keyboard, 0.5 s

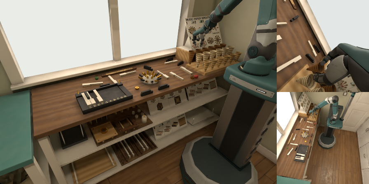R 440 342 1198, 23 96 18, -64 1 77, 18, tips 16 24 124, 15 69 125, 6 43 74. Base. Camera 574, 0 54 84, 100 0 0

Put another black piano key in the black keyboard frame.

> a47 r7 w96 i2 q4 l1 x1
